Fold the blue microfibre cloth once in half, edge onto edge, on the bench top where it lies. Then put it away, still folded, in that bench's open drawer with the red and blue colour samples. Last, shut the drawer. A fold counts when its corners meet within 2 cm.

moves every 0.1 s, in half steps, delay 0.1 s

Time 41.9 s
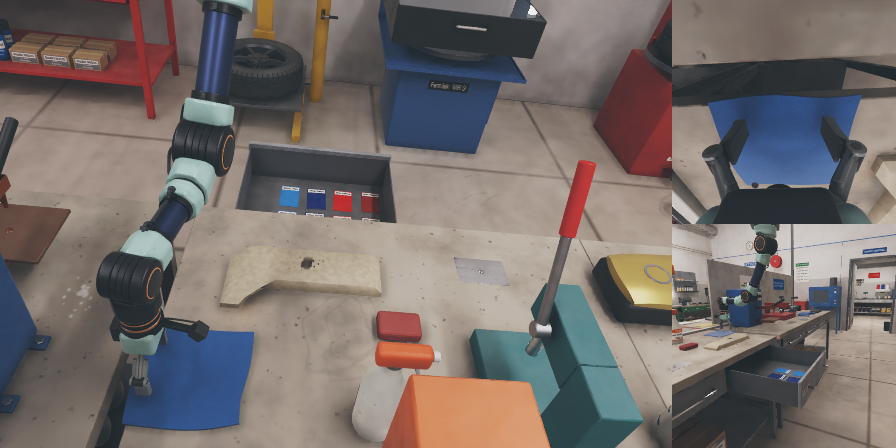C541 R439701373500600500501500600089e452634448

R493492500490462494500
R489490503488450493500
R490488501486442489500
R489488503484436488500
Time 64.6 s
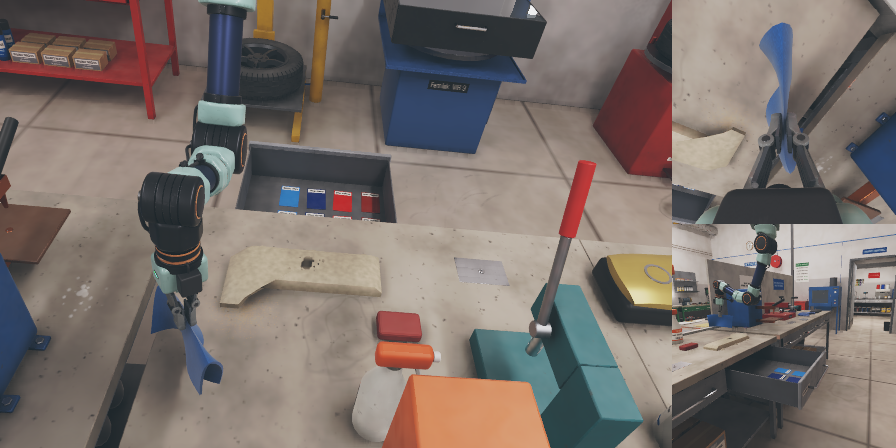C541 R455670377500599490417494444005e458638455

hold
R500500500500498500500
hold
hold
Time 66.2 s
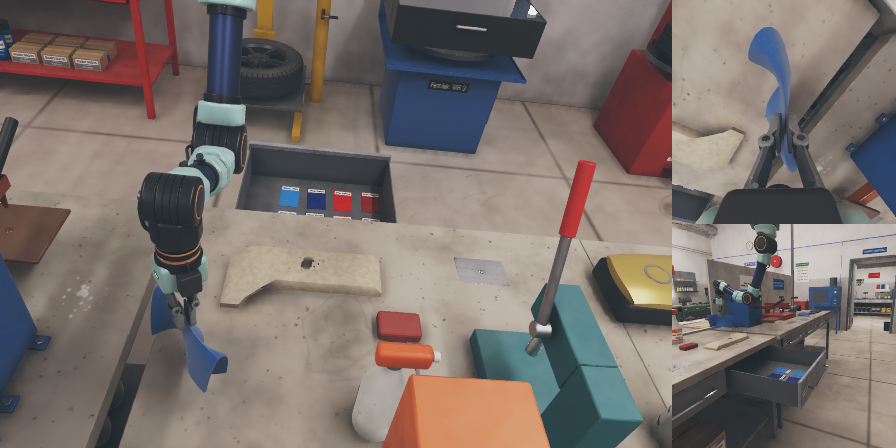C541 R455670377500599490418494444005e458638455

B487510517
B477514527
B468518535
B461522542
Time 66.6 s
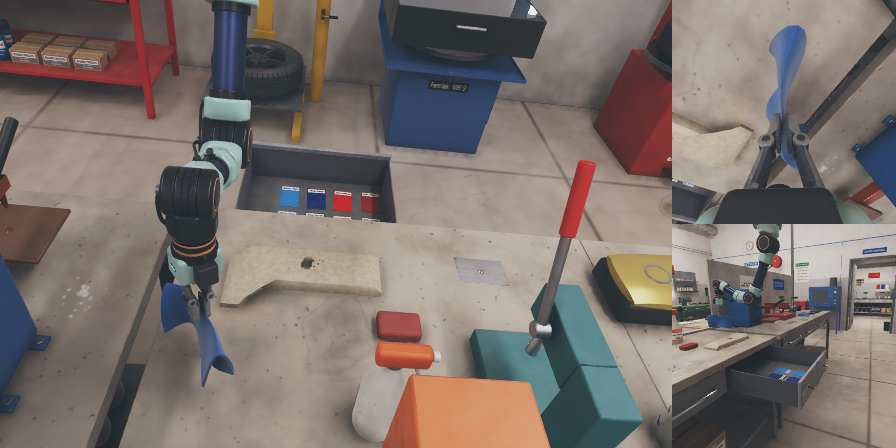C541 R463670386500600490421494439005e461638466

B455527550
R499502502498500499500 B451532556
B449536560
B447540564
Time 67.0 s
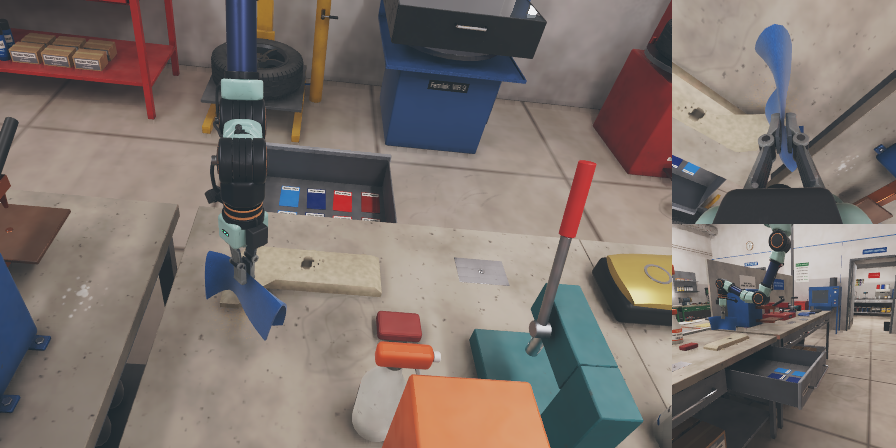C541 R481670411502599490431494428005e467638492

B448543565
B449544564
B450543563
B453540558
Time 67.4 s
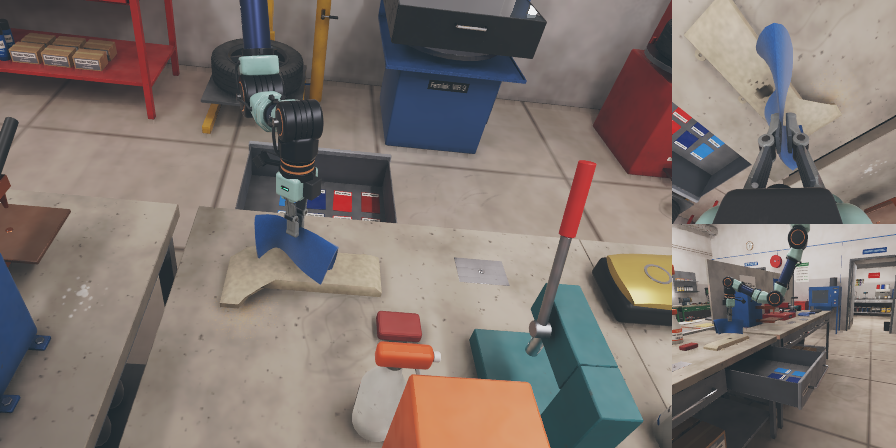C541 R502670447504599490447494416005e473638523

B457538554
B463533547
B468528541
B474522533
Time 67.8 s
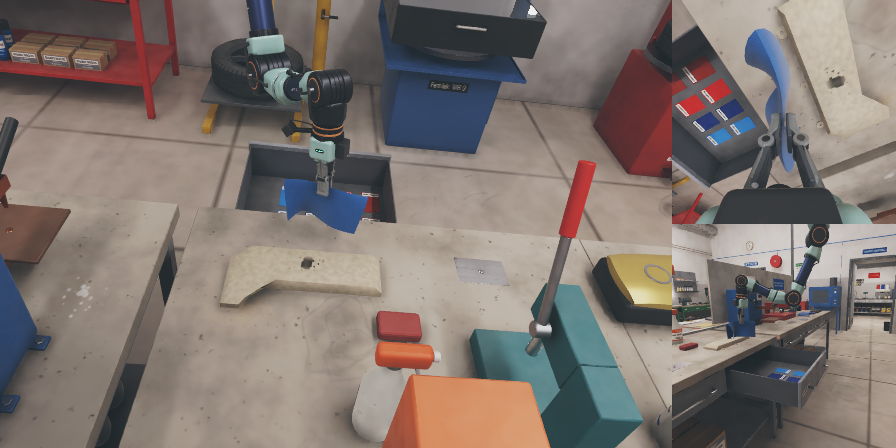C541 R513670479505599491461494408005e473638548

B482517524
B490510514
hold
R499498497
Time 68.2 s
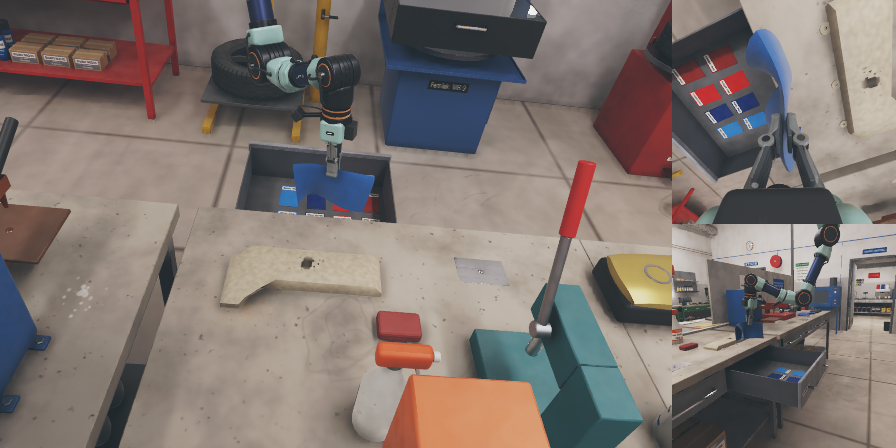C541 R517670492506599491467494406005e472638556

hold
hold
hold
hold
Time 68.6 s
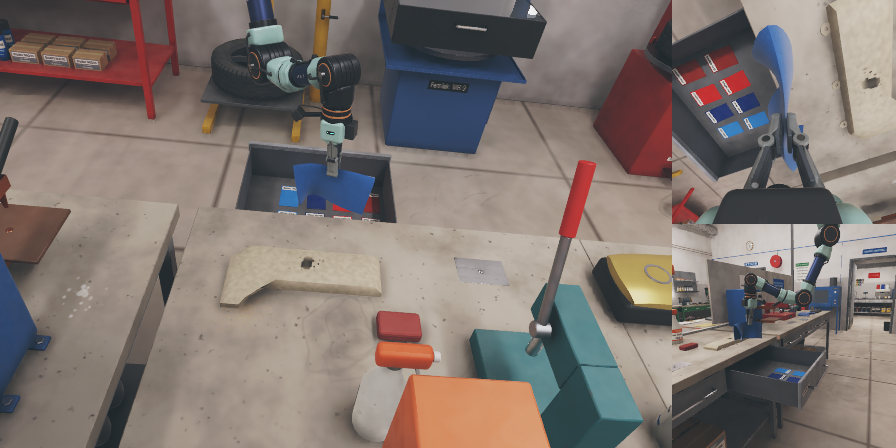C541 R517670491506599491467494406005e472638556

hold
hold
hold
hold
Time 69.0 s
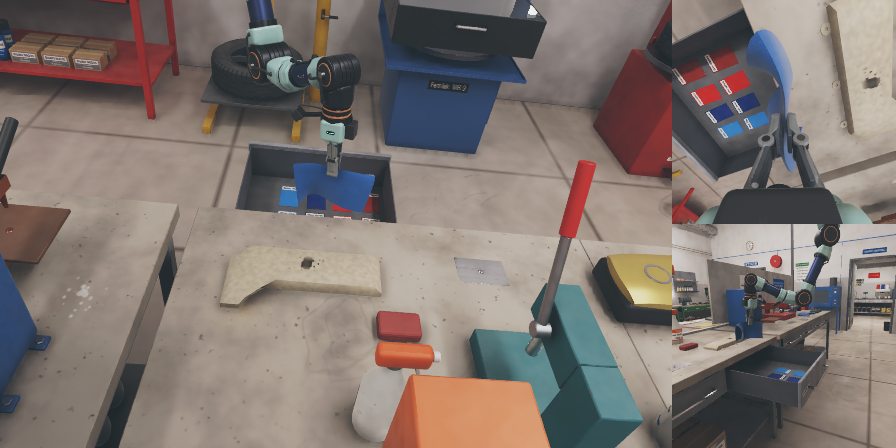C541 R517670491506599491467494406005e472638556

hold
hold
hold
hold
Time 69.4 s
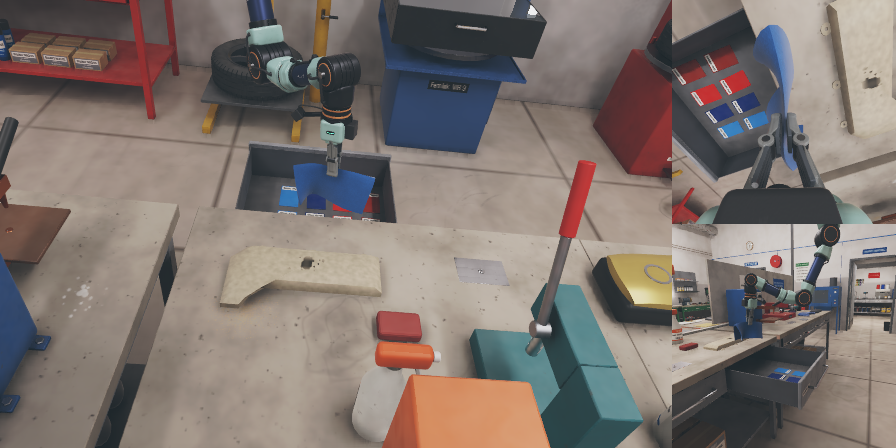C541 R517670491506599491467494406005e472638556

hold
hold
hold
hold
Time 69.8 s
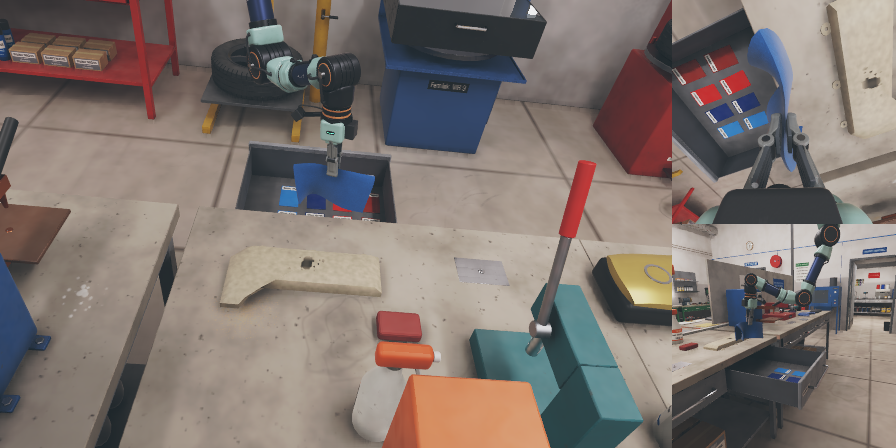C541 R517670491506599491467494406005e472638556

hold
hold
hold
hold
